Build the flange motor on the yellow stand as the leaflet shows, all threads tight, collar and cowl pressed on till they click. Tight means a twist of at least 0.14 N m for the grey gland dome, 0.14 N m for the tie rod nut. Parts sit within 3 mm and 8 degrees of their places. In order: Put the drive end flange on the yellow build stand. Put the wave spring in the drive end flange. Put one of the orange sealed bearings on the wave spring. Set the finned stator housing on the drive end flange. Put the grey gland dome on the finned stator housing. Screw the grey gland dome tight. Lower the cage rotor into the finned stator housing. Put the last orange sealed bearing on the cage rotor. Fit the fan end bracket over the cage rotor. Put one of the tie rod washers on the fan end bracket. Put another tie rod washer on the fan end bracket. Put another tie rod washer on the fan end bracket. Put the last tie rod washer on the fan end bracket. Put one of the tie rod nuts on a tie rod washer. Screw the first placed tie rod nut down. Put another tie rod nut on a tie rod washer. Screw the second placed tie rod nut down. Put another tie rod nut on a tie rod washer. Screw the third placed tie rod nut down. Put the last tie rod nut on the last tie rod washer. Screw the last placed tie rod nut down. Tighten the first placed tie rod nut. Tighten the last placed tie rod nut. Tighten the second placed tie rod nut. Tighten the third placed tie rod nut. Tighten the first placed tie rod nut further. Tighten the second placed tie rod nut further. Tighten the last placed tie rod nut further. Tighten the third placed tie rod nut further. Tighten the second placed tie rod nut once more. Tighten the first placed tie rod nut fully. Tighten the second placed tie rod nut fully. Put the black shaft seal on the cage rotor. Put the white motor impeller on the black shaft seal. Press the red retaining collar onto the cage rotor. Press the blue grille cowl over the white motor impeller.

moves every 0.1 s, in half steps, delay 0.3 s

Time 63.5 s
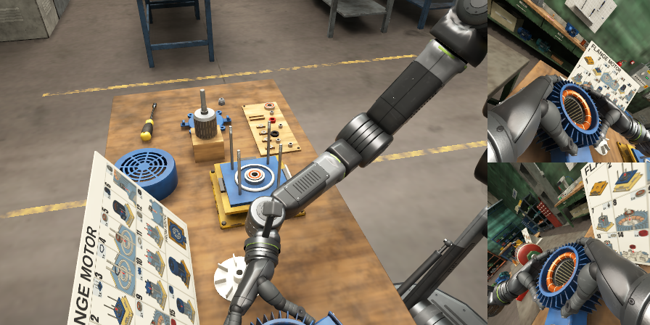C539 R511636309553525419416501445096t496476613i517624613m501625616r486623612l471610598e565618416 L519635298444528578581498559096t498525613i517377614m501375616r485377613l471391599e640622291

R528404472 L488402535t517498503i503511506m503510504r502503501l501501501
R528404472496494498500 L489404534
R528406472495494496500 L489404534505506501500l501500500
R528406472 L491404533m503511504r502503501l501502501
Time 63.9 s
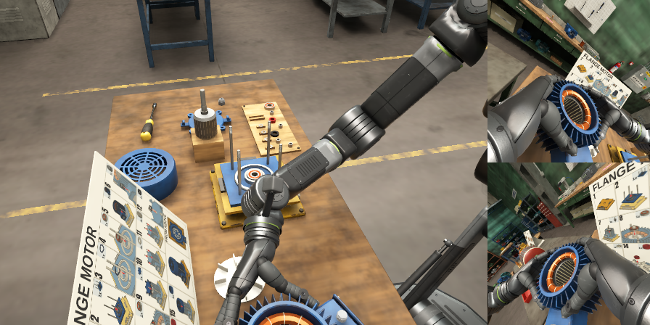C539 R510623309554525419416502445096t496476613i517624613m501625616r486623612l471611598e561615419 L518622298444528578581496559096t497525613i518376614m501375616r485377612l471391599e640620287

R529404474496494498500 L491404533505504501500
R529404474496494498500 L492404535r502502501
R528404477496494498500 L492402535505504501500
R530410476496496498500r502496502 L492406535
